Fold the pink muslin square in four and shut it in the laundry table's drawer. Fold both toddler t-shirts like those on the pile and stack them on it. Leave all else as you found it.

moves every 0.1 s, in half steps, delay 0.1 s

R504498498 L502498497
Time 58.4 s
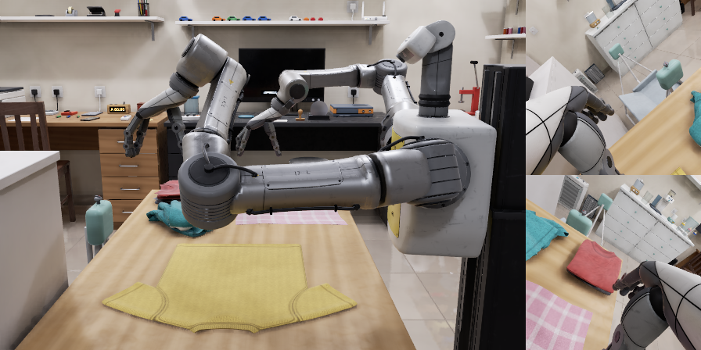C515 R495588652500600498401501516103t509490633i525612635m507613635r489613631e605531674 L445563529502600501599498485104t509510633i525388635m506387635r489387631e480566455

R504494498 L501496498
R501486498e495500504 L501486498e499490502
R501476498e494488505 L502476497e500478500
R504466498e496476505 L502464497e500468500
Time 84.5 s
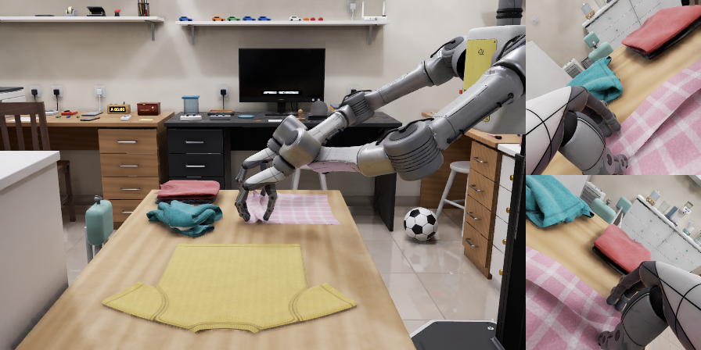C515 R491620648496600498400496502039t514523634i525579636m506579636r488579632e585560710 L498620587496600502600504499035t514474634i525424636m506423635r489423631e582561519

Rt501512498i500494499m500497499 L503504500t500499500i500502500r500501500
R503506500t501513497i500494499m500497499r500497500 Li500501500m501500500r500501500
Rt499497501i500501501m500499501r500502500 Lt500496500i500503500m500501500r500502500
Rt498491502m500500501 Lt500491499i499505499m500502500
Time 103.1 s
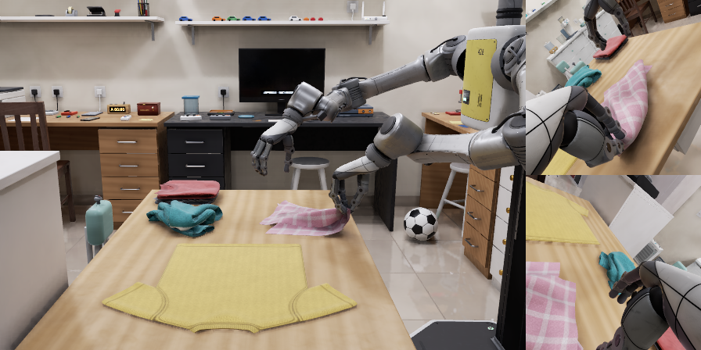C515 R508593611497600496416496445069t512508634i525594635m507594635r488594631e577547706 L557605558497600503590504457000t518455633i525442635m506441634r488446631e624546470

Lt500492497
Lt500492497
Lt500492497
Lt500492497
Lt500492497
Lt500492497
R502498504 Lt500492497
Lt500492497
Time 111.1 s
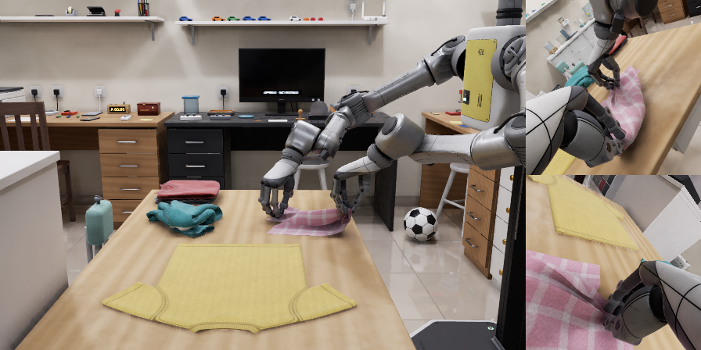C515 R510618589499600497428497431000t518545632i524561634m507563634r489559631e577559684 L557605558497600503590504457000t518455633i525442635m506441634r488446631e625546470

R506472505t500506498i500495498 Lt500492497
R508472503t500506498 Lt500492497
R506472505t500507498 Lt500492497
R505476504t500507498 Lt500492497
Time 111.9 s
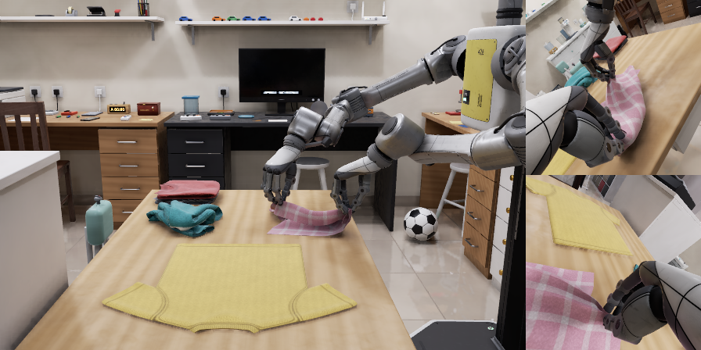C515 R511610590499600497428497431000t518546632i525561635m507563634r489558631e576555688 L557605558497600503590504457000t518455633i525442635m506441634r488446631e625546470

Rt500507498 Lt500492497
Rt500507498 Lt500492497
Rt500507498 Lt500492497
R501492506500502500500t500507497 L499494504t500492497
R500484513500506500500t500507497 L495488506500498500500t500492497
R498478522500508500500t500507497 L489482507500496500500t500492497
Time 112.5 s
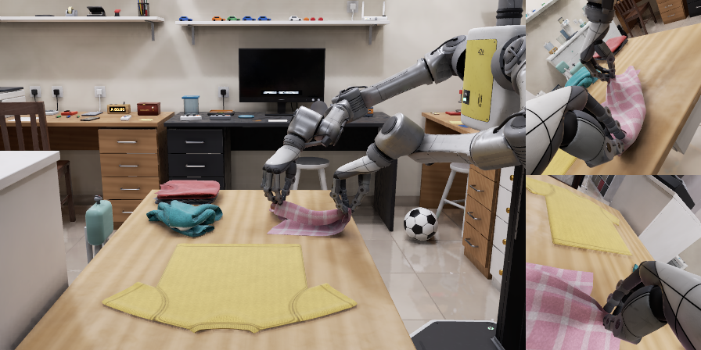C515 R511609590499600497427497432000t518546632i525561635m507563634r489558631e575555688 L557605558497600503590504457000t518455633i525442635m506441634r488446631e625546470

R499474527500510500500t500507498 L485478509500496500500t500492497
R498470529500512500500t500507498 L483476509500496500500t500492497
R496466528500512500500t500507497 L481474508499496502500t500492497
R495464529500512500500t500507497m500496499e495480519 L478474508499494502500t500492497
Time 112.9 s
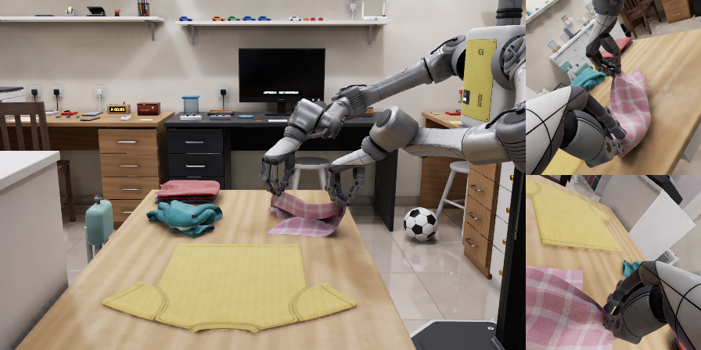C515 R510603595499600497422497438000t518546632i525561635m507563634r489558631e576553692 L553601560497600503591504460000t518455633i525442635m506441634r488446631e621545471

R495462532500514500500t500507497 L479472511500494500500t500492497
R496462535500514500500t500507497 L477470513500494500500t500492497
R497462533500514500500t500508498 L475468513499494502500t500492497
R496462535500516500500t500508498 L473468515500494500500t500492497
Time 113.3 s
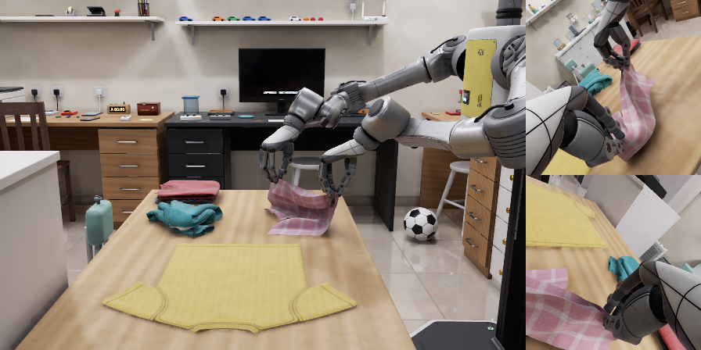C515 R508596602499600497416497446000t518545632i525561635m507562635r489558631e575550697 L548595562497600503593504464000t518455633i525442635m506442634r488446631e616544473

R495462536500516500500t500508497 L471466518500494500500t500492497
R494462541500516500500t500508497i499493498r500499500 L467464520500492500500t500492497
R493460545500518500500t500508497 L464462523499490502500t500492497
R496460545501520498500t500508497 L462460526499490502500t500492497
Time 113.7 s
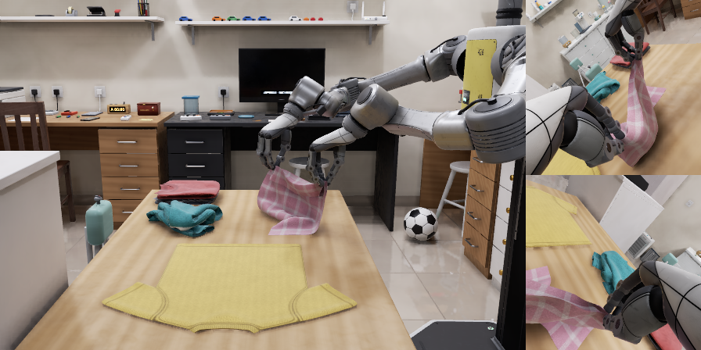C515 R507588611498600496410497456000t518545632i525561635m507562635r489557631e576547702 L541588565497600503595504469000t518455633i525442635m506442634r488446631e609543477

R496458548501520498500t500509497 L461456528499490502500t500492497e450484532
R497458546500520500500t500509497 L459454526500490500500t500492497
R496458545500520500500t500509497 L459454526500490500500t500492497
R495458542502520501500t500509497m499496499 L461454528500490500500t500492497
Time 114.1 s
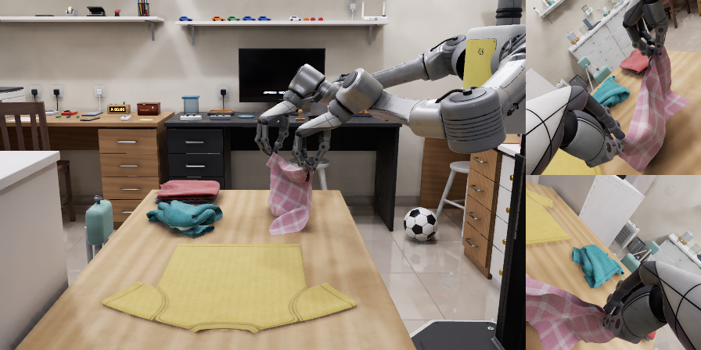C515 R505579620498600497405497470000t518545633i525561635m507562635r489557631e576544707 L532579570497600503597504476000t518455633i525442635m506442634r488446631e599540483

R495458542502520501500t500509497e498474516 L463454525499490502500t500492497
R496460538500518500500t500509497r500499500 L466456524499490502500t500492497
R496460535501518498500t500509497i499493498m500495498 L467460523500492500500t500492497
R495464532501518498500t500509497 L467462520500492500500t500492497
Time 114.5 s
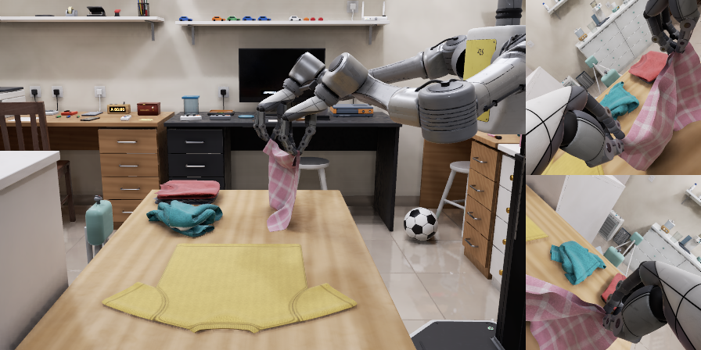C515 R504571629497600497401497484000t518545633i525561635m506562635r489557631e576539711 L524570576497600502598504483000t518455633i525442635m506442634r488446631e590537491

R495464529500516500500t500510496 L466464517499492502500t500492497
R496462528500516500500t501510496i498492497r500499500 L468464518499492502500t500492497
R499462524502514501500t501510496 L470464519502492501500t500492497
R500464523500514500500t501510496 L471464518502492501500t500492497
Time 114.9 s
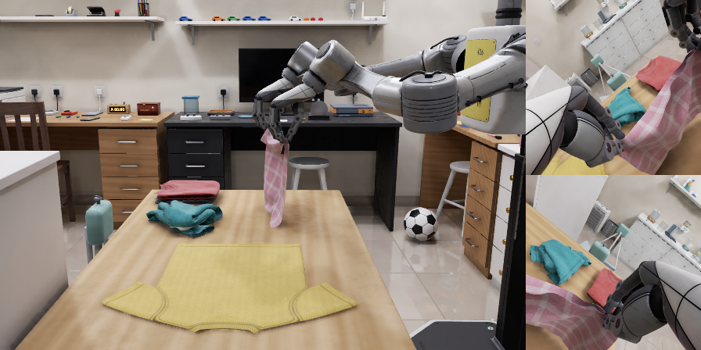C515 R502564636497600497400497496000t518545633i525560635m507561635r489556631e576535713 L516563580497600502599503489000t518455633i525442635m506442634r488446631e583533498

R498464522501516498500t501510496 L471464518499492502500t500492497
R498466522501516498500t501510496 L472466516499492502500t500492497
R497468520502514501500t501510496 L473470515500494500500t500492497
R497472520500512500500t501510496 L477472513500494500500t500492497
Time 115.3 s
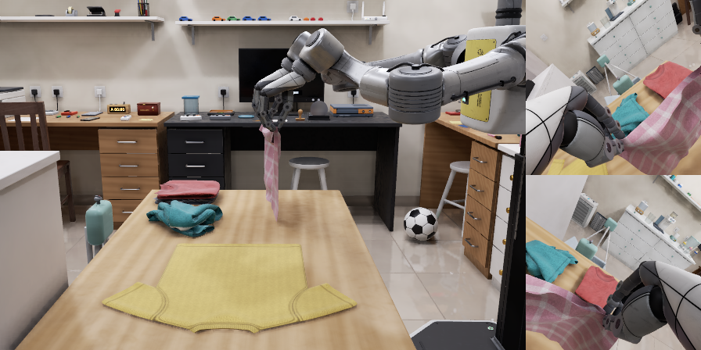C515 R502557640497600498400497507000t518545633i525560635m507561635r489555631e575531713 L509556583497600502600504495000t518455633i525442635m506442634r488446631e578530504

R498474516500510500500t501510496 L481474511499494502500t500492497
R499478514500508500500t501510496 L484476508t500492497
R500482510502508501500t501510496 L487480507500496503500t500492497
R499488507t501511496 L494486505t500492497
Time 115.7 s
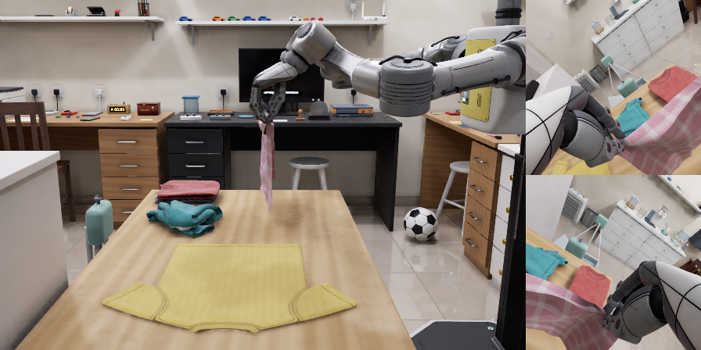C515 R501552644497600498401497514000t518545633i524560635m507561635r489555631e575529713 L505551585496600501600504498000t518455633i525442635m506442634r488446631e574527509

Rt501511496 Lt500492497
Rt501511496 L502498501500500500500t500492497
Rt501510496 Lt500492497
R503498500t501510496 Lt500492497
